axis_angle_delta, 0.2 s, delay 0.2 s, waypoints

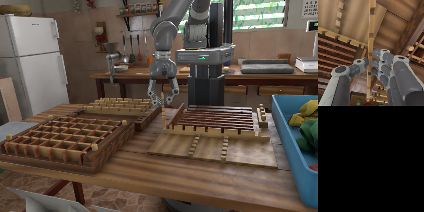R 603 109 147, 5 -5 -100, 56 -82 7, 4, tips 0 -17 176, 30 10 178, 0 10 178, -30 10 178. Base. Camera 1355 626 418, -78 -55 -30, -56 82 -6

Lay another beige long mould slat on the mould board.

position: 0.5 -10.3 0.0; rotation: -0.08 -0.02 -1.00 34.3; gripper: 0.0; thumb: 0.0 2.3 -1.1; index: 0.0 -1.1 -0.5; middle: 0.0 -1.1 -0.5; ring: 0.0 -1.1 -0.5
base: 0.0 0.0 0.0
